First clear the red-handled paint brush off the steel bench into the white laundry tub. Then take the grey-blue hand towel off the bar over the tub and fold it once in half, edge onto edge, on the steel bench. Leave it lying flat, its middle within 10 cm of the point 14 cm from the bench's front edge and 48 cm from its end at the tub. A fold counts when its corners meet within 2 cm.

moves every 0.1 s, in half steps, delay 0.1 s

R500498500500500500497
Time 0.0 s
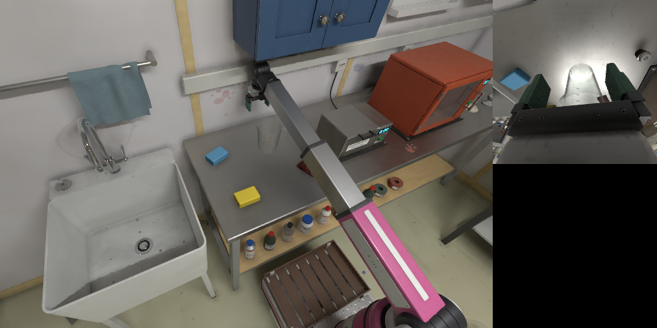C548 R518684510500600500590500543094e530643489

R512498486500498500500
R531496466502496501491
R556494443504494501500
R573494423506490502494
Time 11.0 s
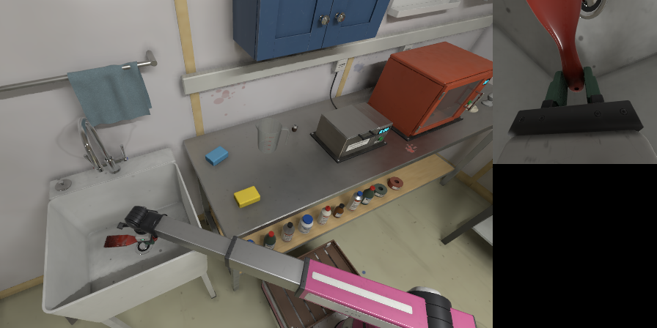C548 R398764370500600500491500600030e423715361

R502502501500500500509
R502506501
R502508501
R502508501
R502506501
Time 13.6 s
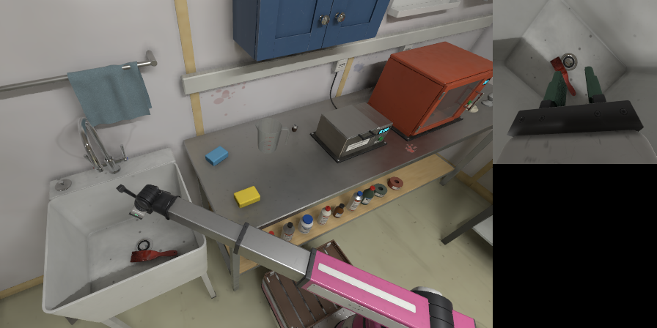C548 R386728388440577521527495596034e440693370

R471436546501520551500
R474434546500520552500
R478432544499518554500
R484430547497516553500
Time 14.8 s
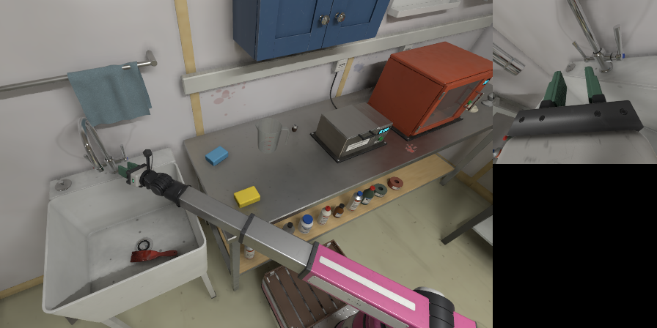C548 R379690416411492545538543582034e445696384

R524420531508504559500
R524440534500502552500
R526450538500498550500
R530450539500498552500
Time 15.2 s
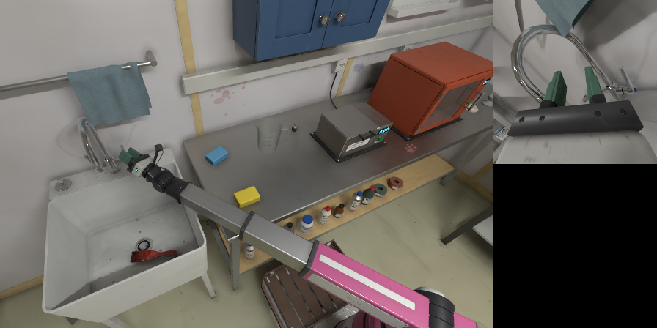C548 R383675423422457546520553582034e444699390

R536450538503498555500
R537454537504496554500
R536462538507494553500
R534468540509494555500
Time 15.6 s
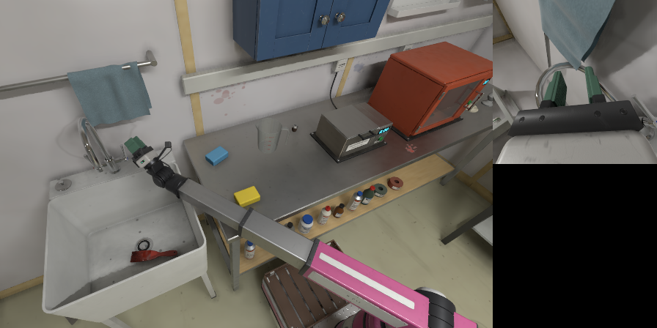C548 R391666431443430543496555584034e440702399

R532476543509494555500
R529482546510492553500
R517492551514492551500
R505500556515492550500
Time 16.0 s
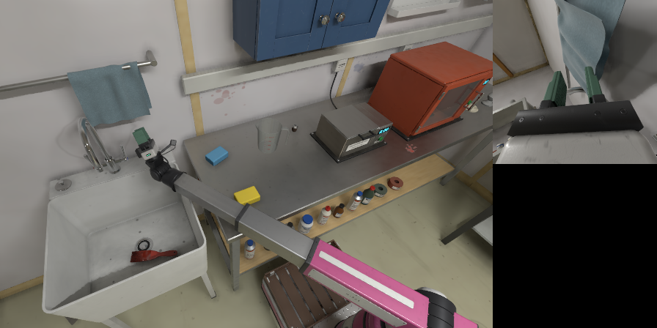C548 R397662440472411535472542586034e431707412

R494506553515492541500
R491508545511494530500
R492504528506498518500
R497500513
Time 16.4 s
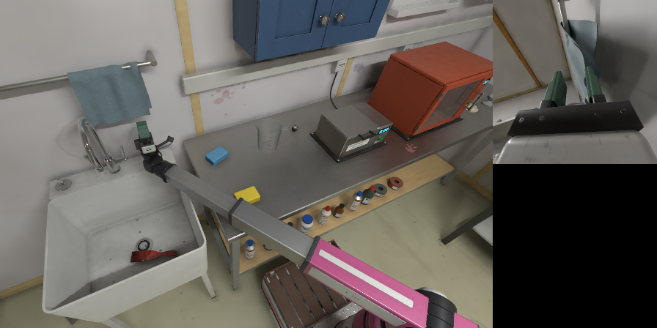C548 R395664450496403526459525588034e418711425

hold
hold
R500480506
R498464512
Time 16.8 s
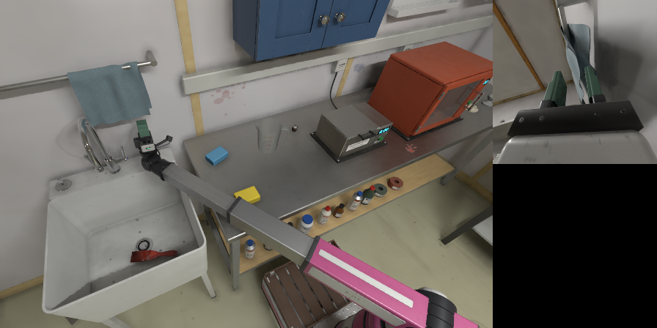C548 R395664450497403525459524588034e418710425

R498456514
R500458513
R501458508
R499458507
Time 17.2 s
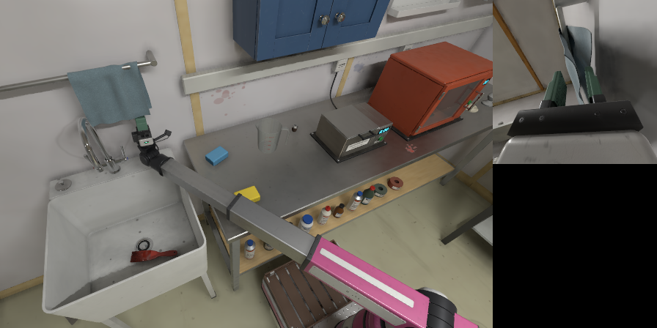C548 R394655453497403525459524588034e417703428

R500460506
R500466506
R500478503
hold
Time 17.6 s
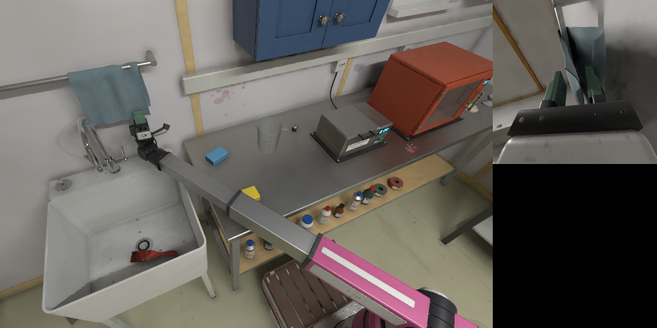C548 R394648454497403525459524588034e417697428

hold
hold
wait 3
R502498501500500500466
hold
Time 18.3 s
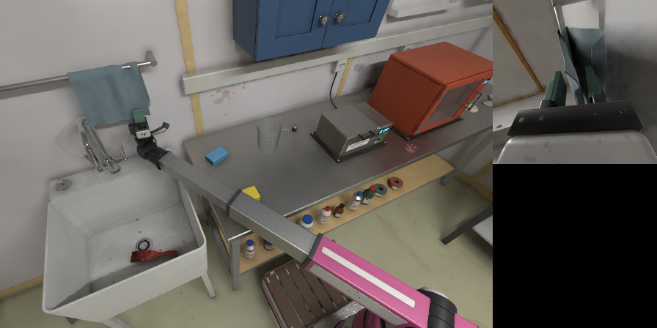C548 R394648454497403525459524588034e417697428

hold
hold
hold
hold
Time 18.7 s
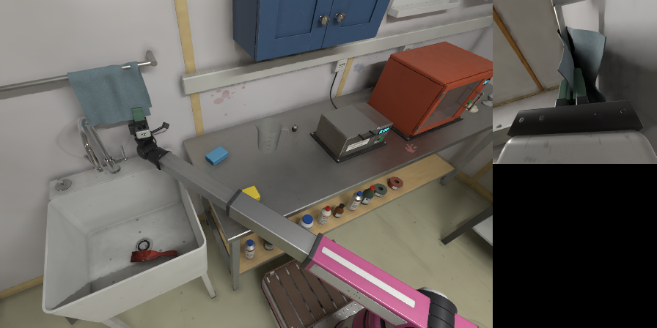C548 R394648454497403525459524588002e417697428

hold
hold
hold
hold
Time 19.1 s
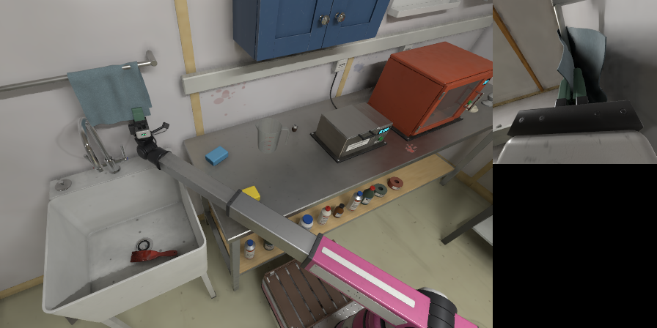C548 R394648454497403525459524588002e417697428

hold
hold
hold
hold
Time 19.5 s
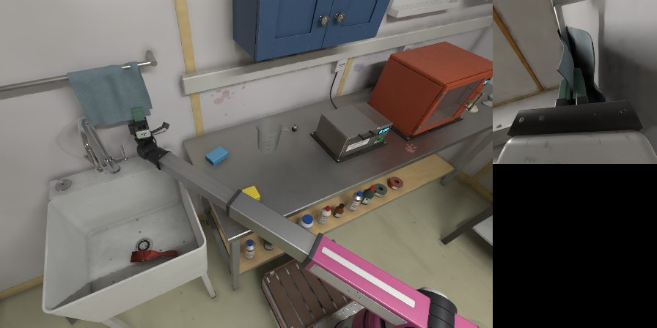C548 R394648454497403525459524588002e417697428

hold
hold
hold
hold
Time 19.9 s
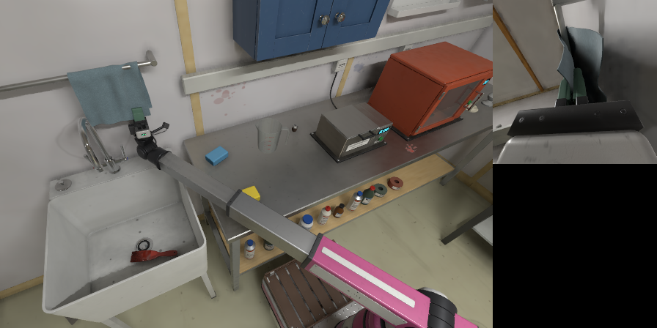C548 R394648454497403525459524588002e417697428

hold
hold
R503494497500498500500
R502486476498492493500
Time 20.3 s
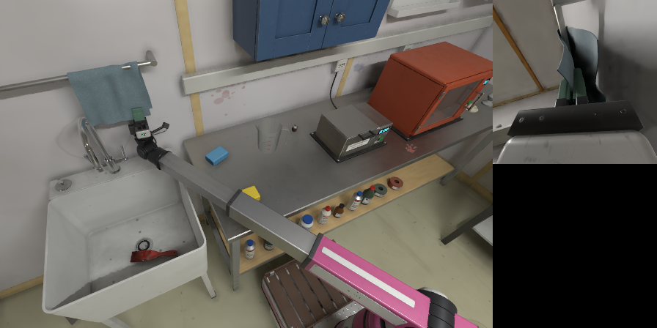C548 R394648454497403525459524588002e417697428

R500476448495486485500
R497464414492478475500
R493454394489472467500
R489450393487470460500
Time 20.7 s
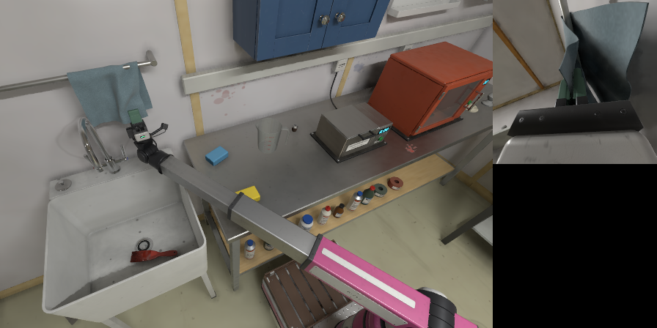C548 R393642440481406528452534581002e426689411

R483448399485470459500
R481450408482472456500
R482450414481476455500
R485452422479478453500
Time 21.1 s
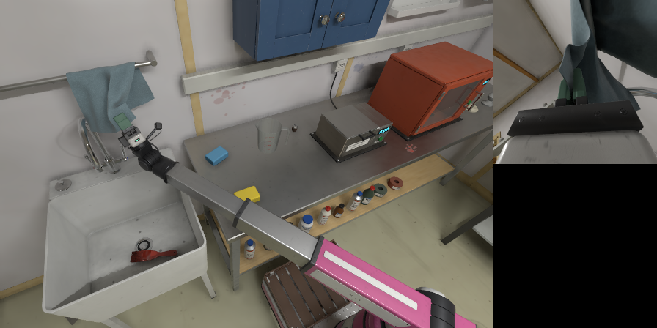C548 R389632419448420531451557565002e438673391

R489454430476482451500
R494464439470488446500
R499474449466494442500
R513476464463502442500
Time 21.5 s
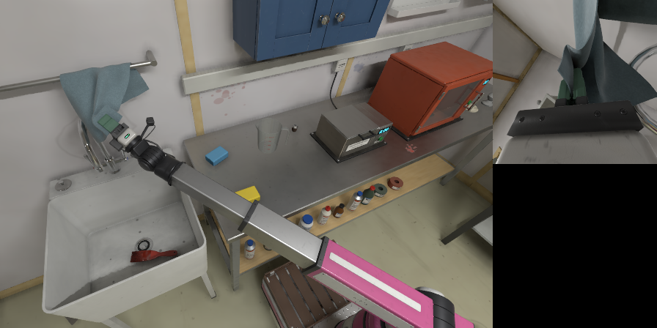C548 R387624405420451536471583547002e449652375

R527470471462510446500
R544440469469514463500
R556406469476514479500
R565396476474518481500
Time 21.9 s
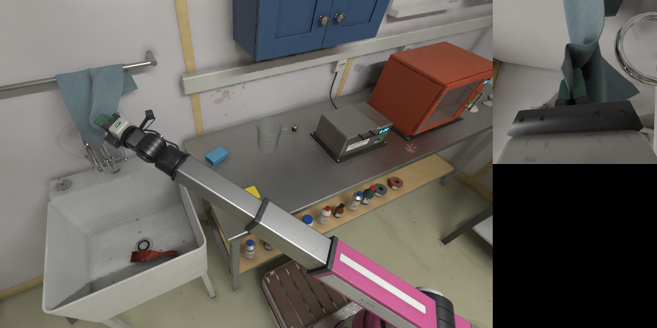C548 R393615397413489549502597526002e458626364

R571404487468526476500
R579406494468532476500
R584402498468534478500
R584398500472534484500
